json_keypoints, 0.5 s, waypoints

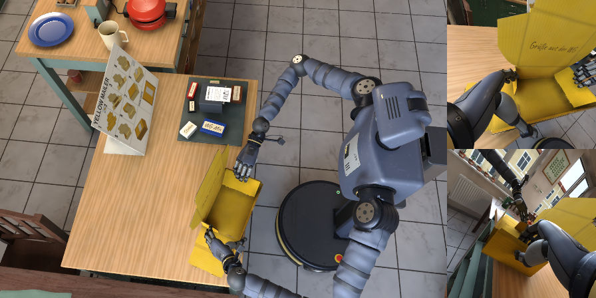R 479 26 929, 16 53 -83, 22 80 55, 21, tips 15 32 123, 21 67 125, 4 69 125, -12 69 122, -27 67 110. L 526 269 940, -23 -71 -67, -97 22 9, 96, tips 15 23 117, 22 -117 117, 4 -117 119, -12 -118 115, -28 -114 95. Base. Camera 472 550 2304, 8 -42 -90, -99 -13 -3
{"right": {"points": [460.1, -37.6, 1028.6, 474.5, 9.7, 917.4, 483.6, 42.4, 939.9], "thumb": [15.3, 32.2, 123.3], "index": [21.2, 66.9, 124.8], "middle": [4.3, 69.1, 125.5], "ring": [-12.3, 68.9, 121.6], "little": [-27.4, 66.9, 109.6]}, "left": {"points": [552.8, 354.2, 1019.9, 469.4, 282.3, 944.9, 582.0, 256.3, 934.4], "thumb": [15.0, 23.1, 116.8], "index": [22.5, -116.7, 117.1], "middle": [4.4, -117.0, 118.9], "ring": [-12.4, -117.9, 115.1], "little": [-28.1, -114.3, 94.7]}, "base": [0.0, 0.0, 0.000]}

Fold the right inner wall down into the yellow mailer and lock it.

{"right": {"points": [459.5, -39.1, 1029.3, 474.2, 9.6, 919.0, 482.5, 39.4, 939.6], "thumb": [15.8, 33.1, 122.5], "index": [21.9, 63.2, 122.9], "middle": [4.3, 69.0, 125.5], "ring": [-12.3, 68.7, 121.6], "little": [-27.3, 66.8, 109.6]}, "left": {"points": [545.7, 356.4, 1008.8, 469.5, 282.8, 927.9, 582.3, 255.7, 929.4], "thumb": [15.0, 23.2, 116.8], "index": [17.4, -113.7, 118.1], "middle": [3.8, -116.9, 119.0], "ring": [-12.4, -117.9, 115.2], "little": [-27.7, -115.0, 94.3]}}
